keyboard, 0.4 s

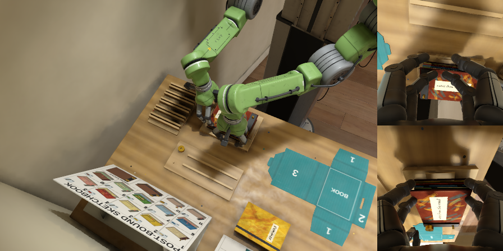R 8 963 547, 21 97 -12, 48 0 88, 84, tips 18 -50 147, 18 50 147, -18 56 146, -18 -54 146. L 63 927 419, 1 100 0, -92 1 39, 37, tips 18 26 146, 18 -26 147, -18 -11 147, -18 12 147. Base. Camera 1014, -8 89 45, 100 9 0

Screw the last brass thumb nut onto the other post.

L> a52 f7 s19 e14
